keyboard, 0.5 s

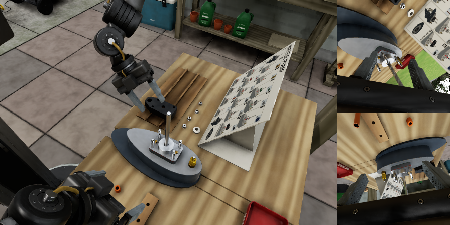R -85 476 158, 35 81 47, -80 0 60, 110. L -29 485 431, 55 77 -32, 83 -56 7, 62. Base. Camera 1468, 4 77 63, 100 -5 0

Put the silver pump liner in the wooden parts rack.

L> a4 r1 s22 k11 q16 j6 z3
